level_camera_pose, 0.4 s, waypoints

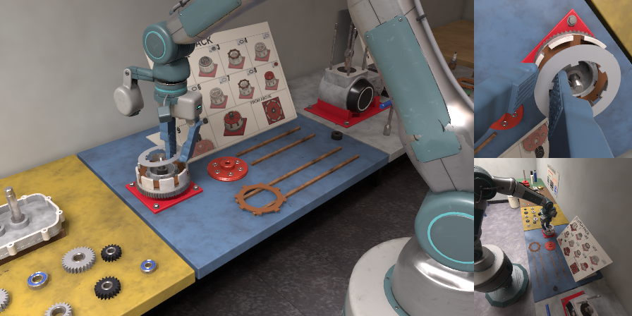R -132 481 794, -3 100 -1, -94 -3 34, 18. Base. Camera 584, 1 52 85, 100 -1 0
R467620449497600499406497534018 B500500500

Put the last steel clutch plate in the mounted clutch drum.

R467625449496600500406496535010 B500499500
